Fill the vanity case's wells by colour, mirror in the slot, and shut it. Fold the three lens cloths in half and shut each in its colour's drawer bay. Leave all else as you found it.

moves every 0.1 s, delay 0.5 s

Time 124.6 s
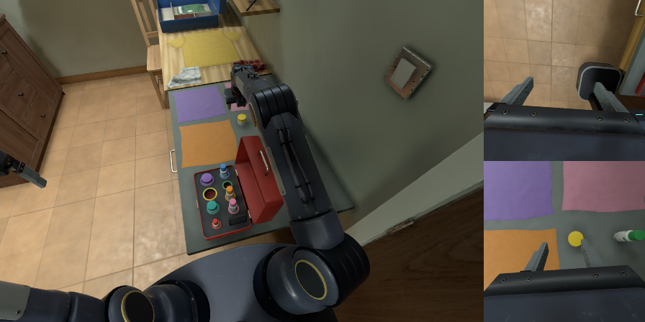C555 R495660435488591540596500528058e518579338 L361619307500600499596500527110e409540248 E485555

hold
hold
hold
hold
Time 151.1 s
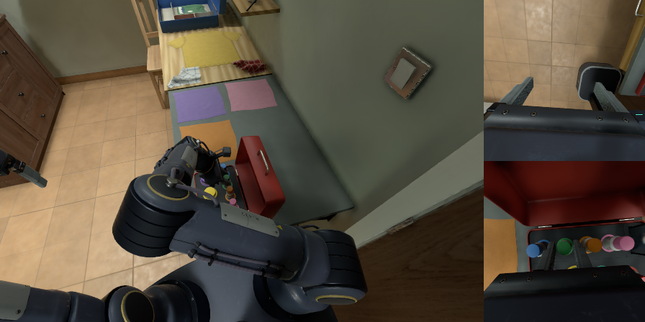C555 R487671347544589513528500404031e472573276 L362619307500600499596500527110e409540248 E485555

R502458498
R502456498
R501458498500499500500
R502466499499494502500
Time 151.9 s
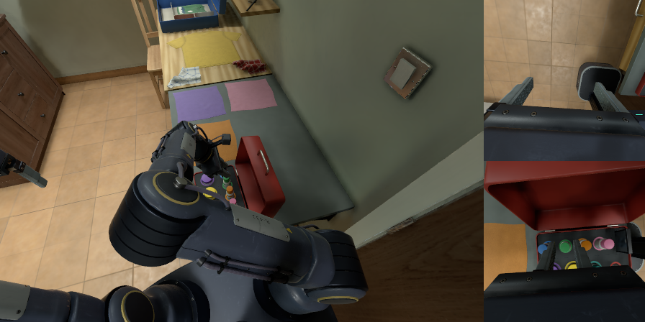C555 R488654347543589513528501404031e478563272 L362619307500600499596500527110e409540248 E485555

R505486498496483504509
R505486497496483504500
R505486497497483504500
R505486496497484504500
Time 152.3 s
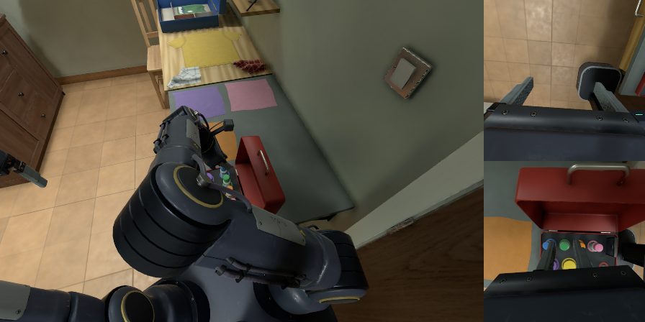C555 R489642346537591517544499410031e488552268 L362619307500600499596500527110e409540248 E485555

R505486496496484504500
R505486496496484504500
R505485497497484504500e526487500
R505486496497484503500e526489500
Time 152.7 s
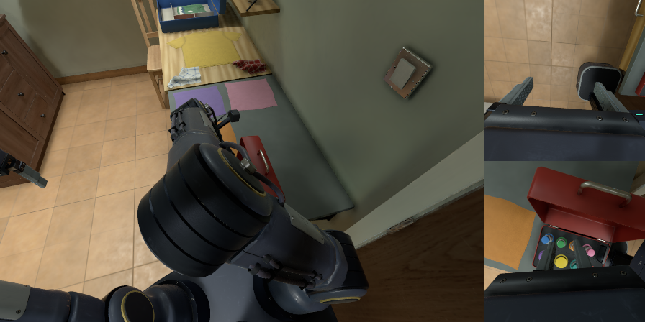C555 R490637346528594519562497422031e496545268 L362619307500600499596500527110e409540248 E485555

R505487496496484503500e528489503
R506487496496483504500
R508488497496483504500
R513492497496483503500
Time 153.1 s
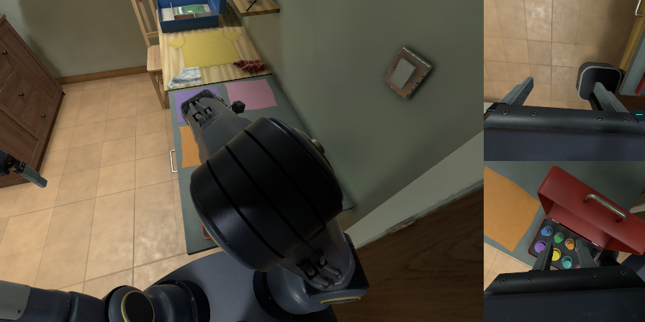C555 R492631344518596520579498439040e508538268 L362619307500600499596500527110e409540248 E485555

R518497498495484501500
R522501499495484500500
R524502500495484500500
R524502500495483500500
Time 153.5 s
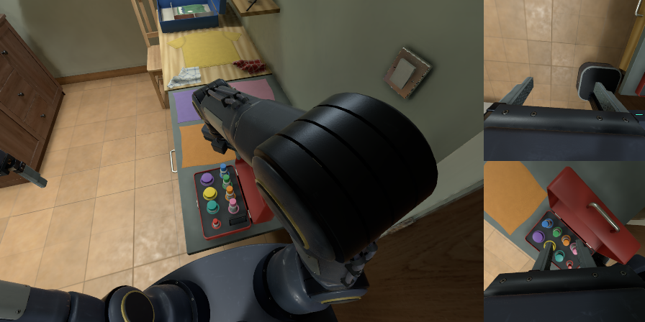C555 R493626343509598518591499459040e520533269 L362619307500600499596500527110e409540248 E485555

R524501499495483500500
R523502499496484500500
R523503499496484500500
R522503499496485500500
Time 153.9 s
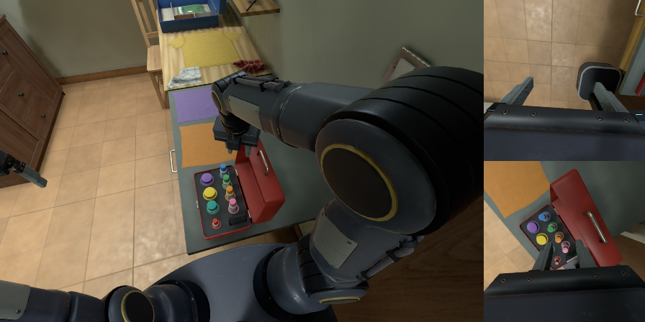C555 R500624342502599512599500485040e534531274 L361619307500600499596500527110e409540248 E485555

R519502500496487500500
R514502500497490500500
R510501500498493500500
R506500499
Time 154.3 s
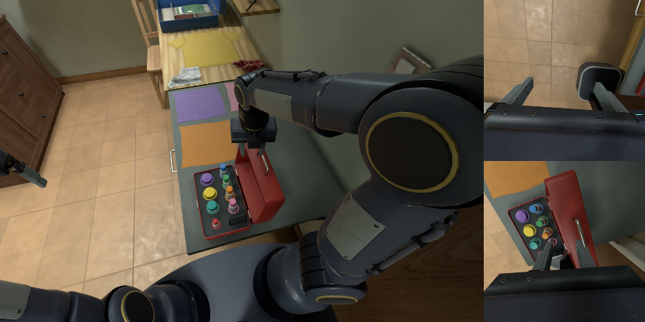C555 R509625342500600507600499506040e541530277 L361619307500600499596500527110e409540248 E485555

R503499499500499500500
hold
hold
R500504500
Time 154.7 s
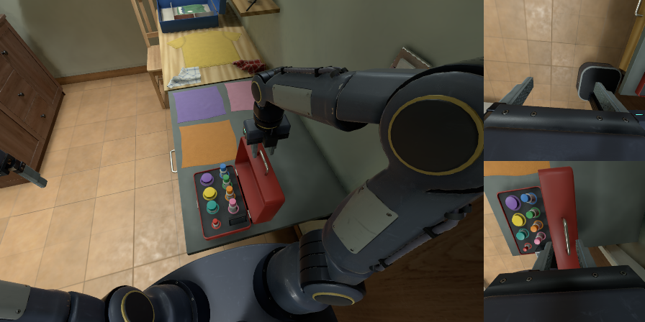C555 R516626342499600501597500525040e546531279 L361619307500600499596500527110e409540248 E485555

R501508500
R501512499
R501514499500500500500
R500516499
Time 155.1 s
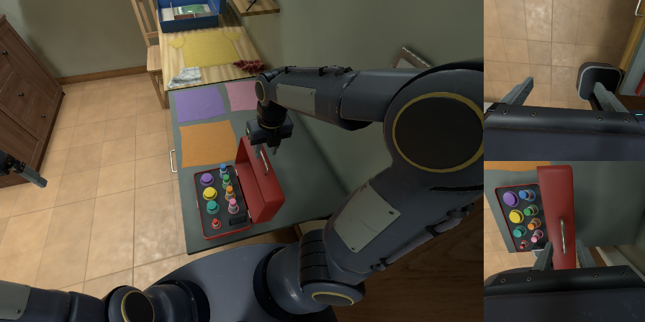C555 R518626342499600500596500528040e548531280 L361619307500600499596500527110e409540248 E485555

R500515499499500500500
R499511499
R500506499500500500500
hold
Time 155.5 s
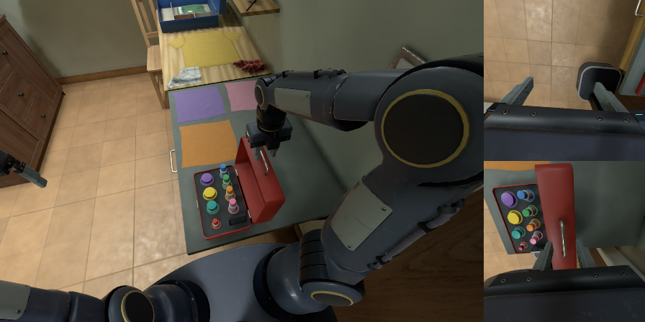C555 R517630342500600500596500528040e546531281 L361619307500600499596500527110e409540248 E485555

hold
R501500499
R501500499500500500495
hold
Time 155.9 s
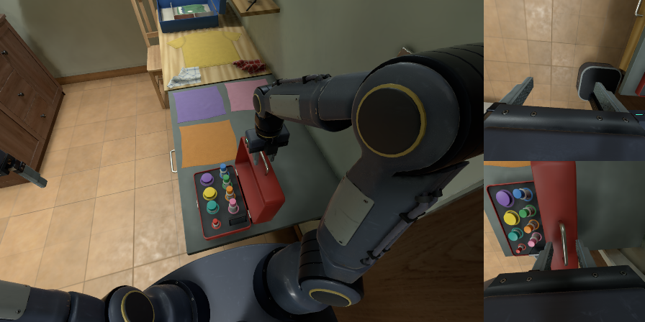C555 R517636342500600499596500528040e542531284 L361619307500600499596500527110e409540248 E485555

hold
R501499499500500500495
hold
R501500500500500500495
R501500500
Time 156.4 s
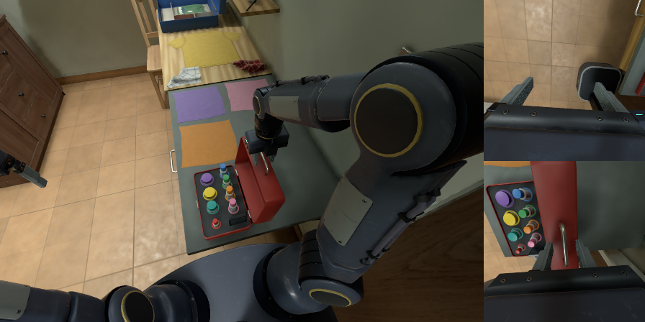C555 R517636342500600499596500528036e541531284 L361619307500600499596500527110e409540248 E485555

R501500499500500500495
R501499499
R501499499500500500495
hold
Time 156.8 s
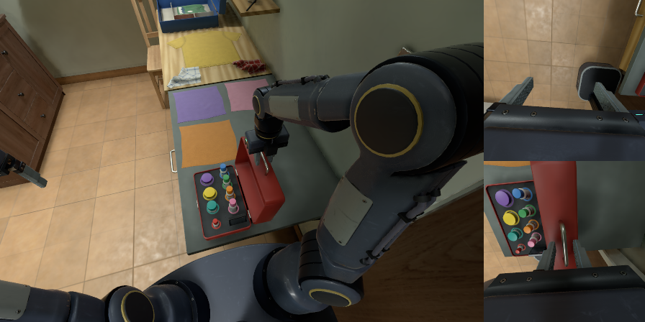C555 R517636342500600499596500528026e541532284 L361619307500600499596500527110e409540248 E485555

R501500499501500500495
hold
R501499499500500501497
hold
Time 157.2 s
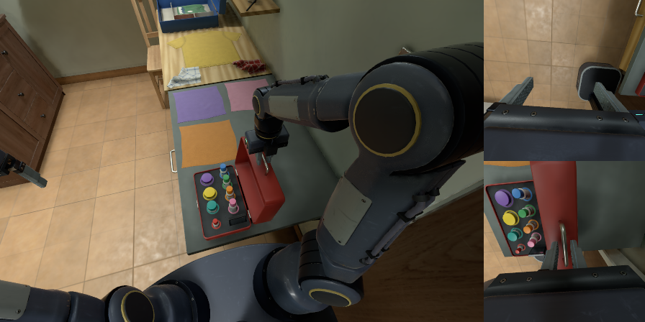C555 R517636342500600499596500528016e541532284 L361619307500600499596500527110e409540248 E485555

R501499499500500500497
hold
hold
hold
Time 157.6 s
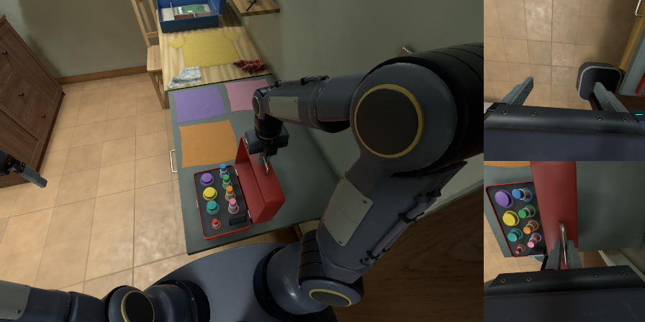C555 R517636342500600500596500528008e541531284 L361619307500600499596500527110e409540248 E485555

hold
R497498498500499499500
R492496497501499498500e489500495
R485494495501499496500e485500493
R481493493502500495500e483500493
R480494493501500495500e482500494
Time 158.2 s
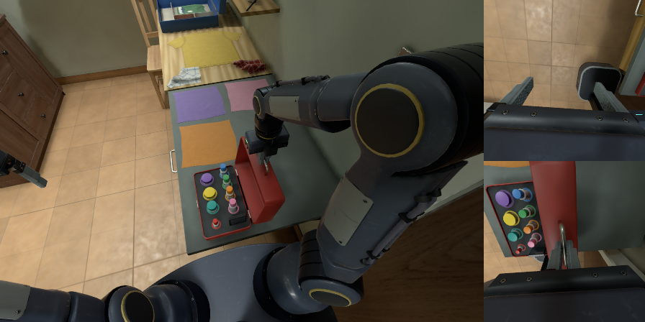C555 R517636342500600500596500527008e541531284 L361619307500600499596500527110e409540248 E485555

R480495493501499496500
R481497493501499496500
R481498492501499495500
R481499491501500495500
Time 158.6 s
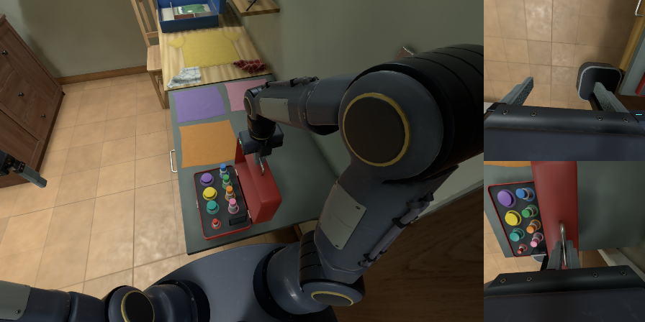C555 R512634341505600501596495528008e536531281 L361619307500600499596500527110e409540248 E485555

R480500491501500496500
R480501491501499496500
R480502492501499495500
R481503492501500495500
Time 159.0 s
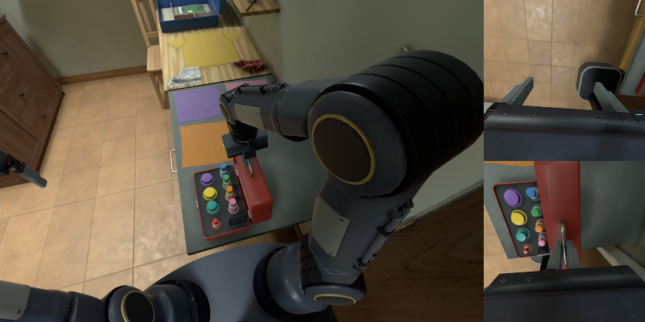C555 R504633339511599503595488528008e530532279 L361619307500600499596500527110e409540248 E485555

R481504492500500495500
R481505492500500496500
R482506492501500496500
R482507492501499496500
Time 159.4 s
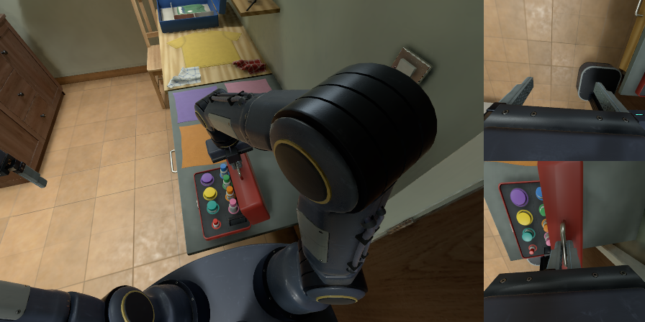C555 R496634336518598506594481527008e522533277 L361619307500600499596500527110e409540248 E485555

R482508492501500495500
R482509492501500495500
R483510492500500495500
R483511492500500496500e476515496
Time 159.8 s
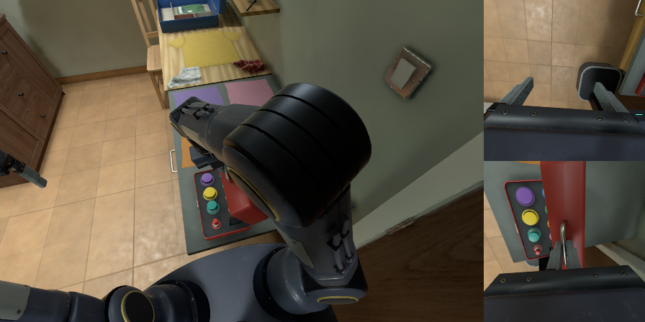C555 R488635333525597507593474527008e513537275 L362619307500600499596500527110e409540248 E485555

R484512492501500496500
R484513492501500495500
R486513493501500495500
R486514494500500495500
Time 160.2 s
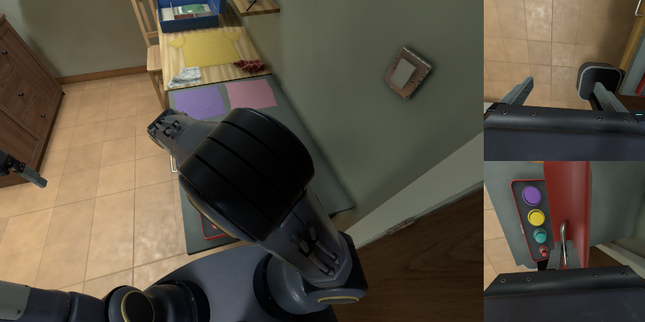C555 R479640331533594510590466526008e501542273 L362619307500600499596500527110e409540248 E485555

R486515494501500496500
R486516494501500496500
R487517494501500496500
R488517495501500495500
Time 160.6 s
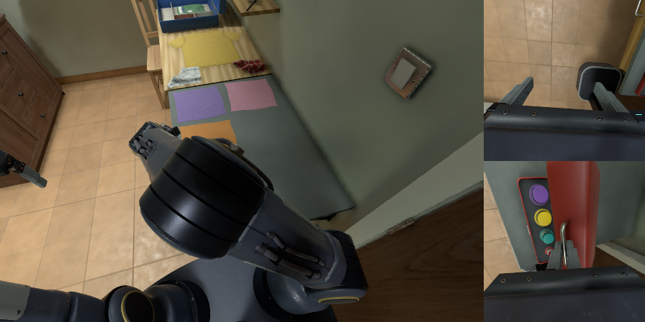C555 R472644329539591512588459526008e494547271 L362619307500600499596500527110e409540248 E485555

R490518495501501495500
R491518495501501496500
R491518495501500496500
R493517495501500496500
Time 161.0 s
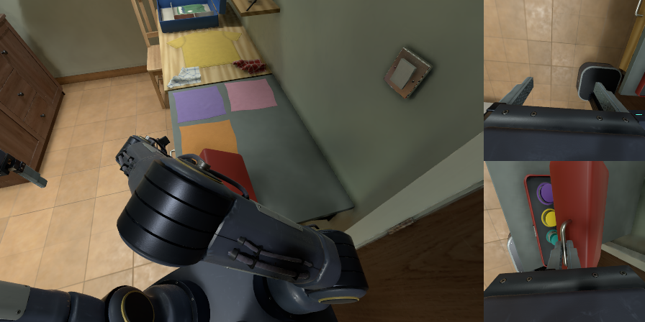C555 R466650327545588514585453525008e485554270 L362619307500600499596500527110e409540248 E485555

R494516495500500496500
R496512496500501497500
R498509497
hold
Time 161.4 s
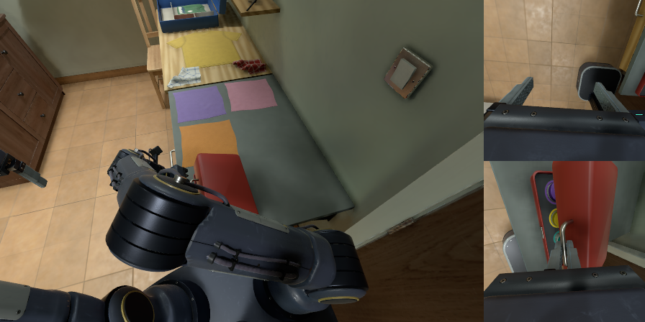C555 R462658326551585516581447524008e478563270 L362619307500600499596500527110e409540248 E485555

hold
hold
R501500498
R501502498
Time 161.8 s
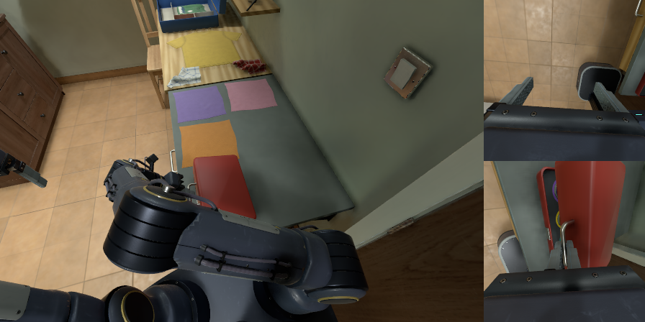C555 R459664325556581517578442523008e473570270 L362619307500600499596500527110e410540248 E485555

R501504497
R500505497
R500505497
R501505497
R501505497
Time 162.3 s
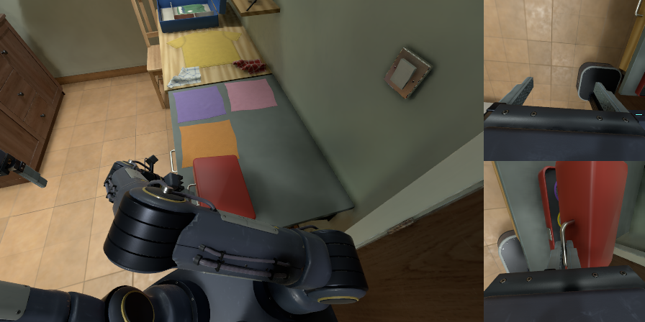C555 R458665325556581517578442523008e472572271 L362619307500600499596500527110e409540248 E485555

R501505497
R501506497
R501506496
R501506496
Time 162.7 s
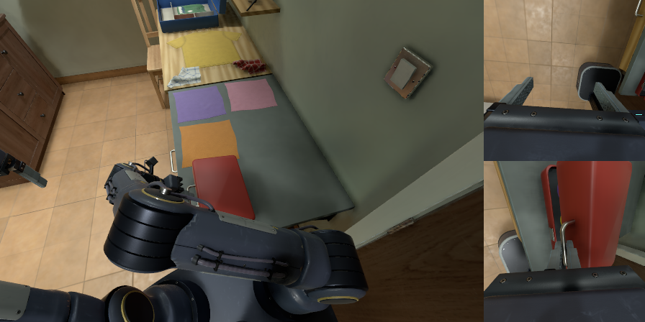C555 R458667324556581517578442523008e472573271 L362619307500600499596500527110e409540248 E485555

R501506497
R501506497
R501506498
R502506498
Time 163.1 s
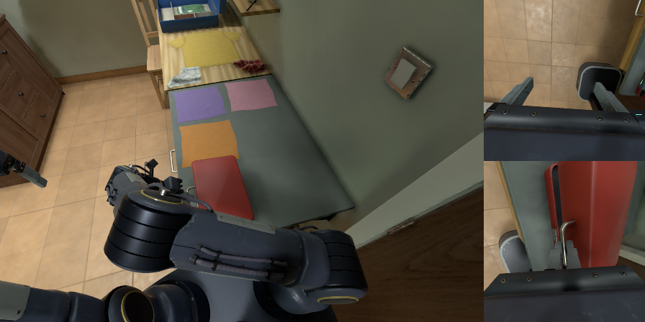C555 R457669324555582517578442523008e471574271 L362619307500600499596500527110e410540248 E485555

R502506498
R502506498
R501506498
R501506498
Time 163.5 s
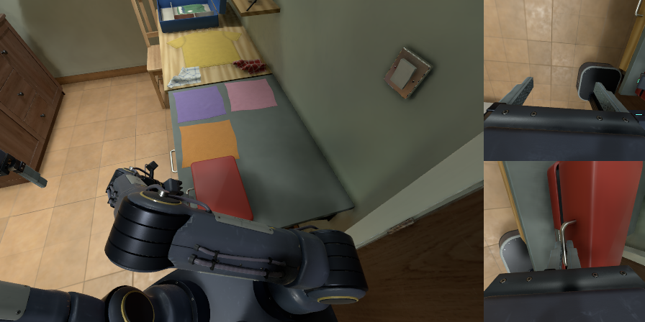C555 R456672324555582517578442523008e470576271 L362619307500600499596500527110e410540248 E485555

R502506498
R501507498
R501500500500500500500
R502499499
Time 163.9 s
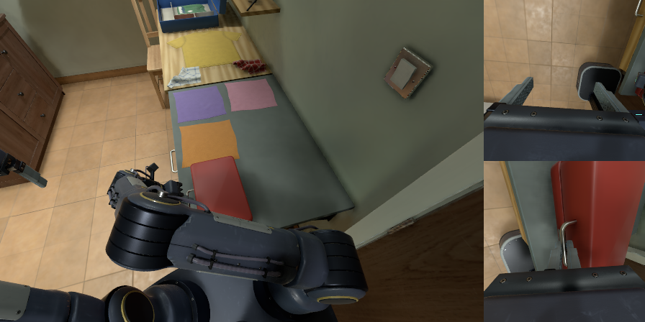C555 R456674324555582517578442523008e469578272 L362619307500600499596500527110e410540248 E485555

hold
hold
hold
hold
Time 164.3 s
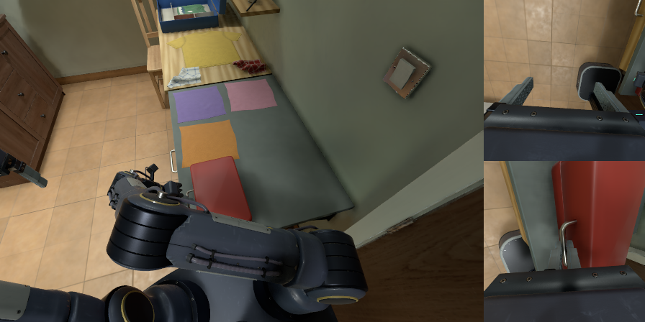C555 R455675324556581517578442523008e469579272 L362619307500600499596500527110e409540248 E485555

R502500499500501501514
hold
hold
hold
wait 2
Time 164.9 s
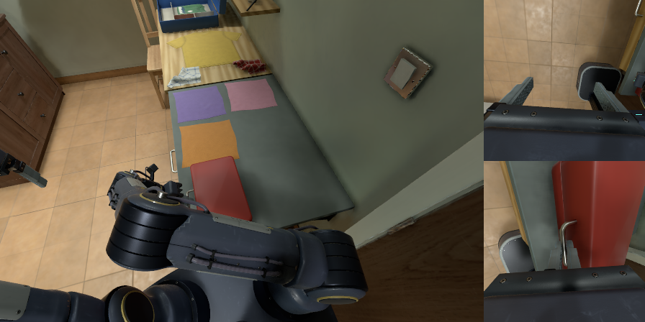C555 R456675324556581517578442524008e469578272 L362619307500600499596500527110e409540248 E485555

hold
hold
R496490497
R490481495
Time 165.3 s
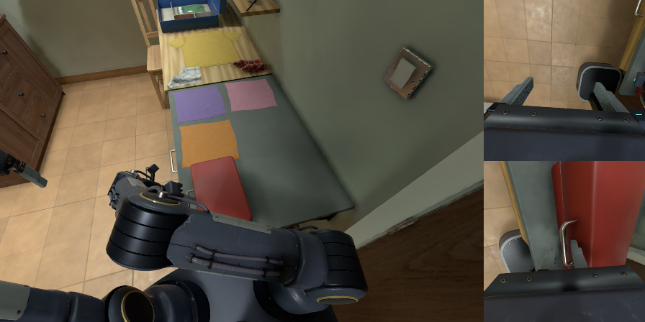C555 R456675324556581516578442523022e469578272 L362619307500600499596500527110e409540248 E485555

R484472493500499499500
R484468493500499500500
R488468492499500506500
R495471491497500512518
R499473490495500516500
R502475490495500517500
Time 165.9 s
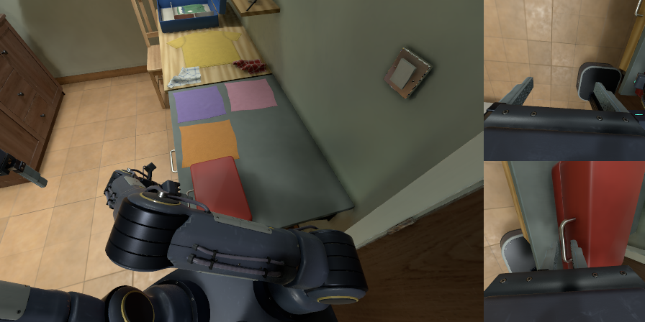C555 R454671323555582516578442523022e470577271 L362619307500600499596500527110e409540248 E485555

R503476491495501517500
R504475490495501517500
R504475490496500516500
R504474490496500516500
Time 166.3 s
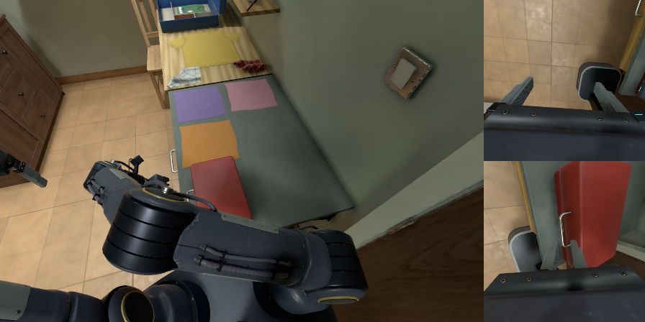C555 R449659320549586515582449525022e474568270 L362619307500600499596500527110e410540248 E485555

R503477491496501515500e531477500
R503480493496501513500
R502484495497500510500
R502489496498500507500
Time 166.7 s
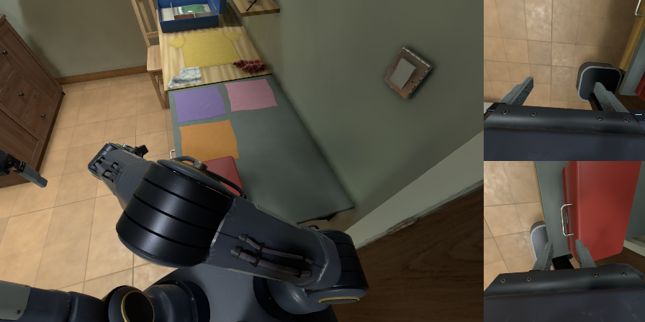C555 R449649316527596508592472527040e487553270 L362619307500600499596500527110e409540248 E485555

R501494497
hold
hold
hold
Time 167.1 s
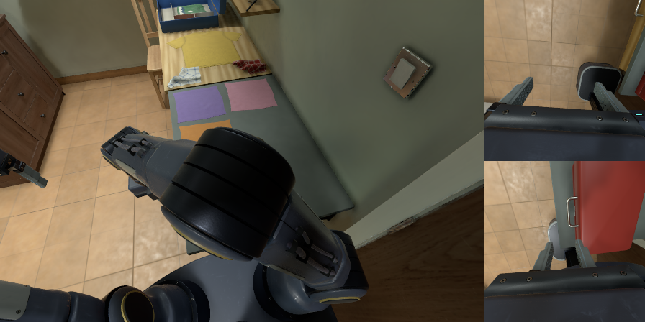C555 R450639313506600502596493527040e501542270 L362619307500600499596500527110e409540248 E485555

E503499
E518496
E541492
E560488
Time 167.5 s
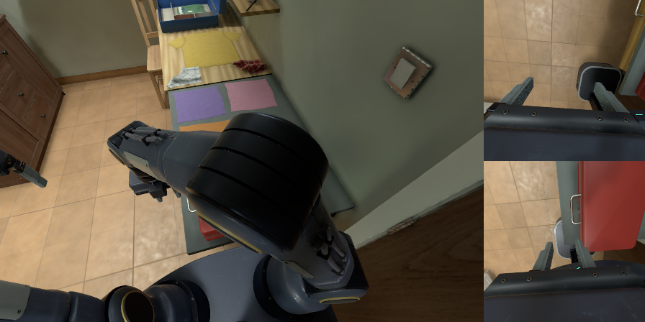C555 R450636312500600500596500528040e505540270 L362619307500600499596500527110e409540248 E485555

E559488
hold
hold
hold
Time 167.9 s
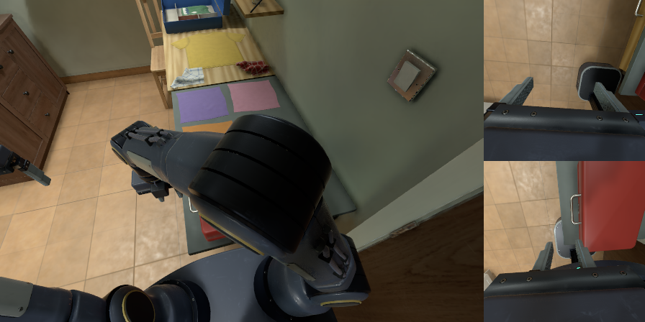C555 R453637313500600500597500524040e507540270 L364619312500600499597500524110e410540251 E487555

hold
hold
hold
hold
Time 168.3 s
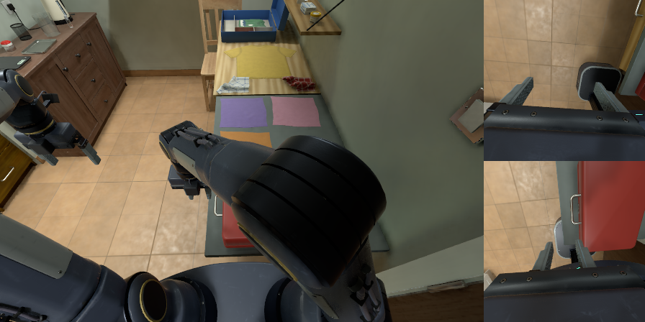C552 R472637322500600500600500502040e515541268 L385620340500600499600500502110e417541271 E500552

hold
B500503498
B500507495
B500512491
B499516489
B499520486
R501499499 B500524483
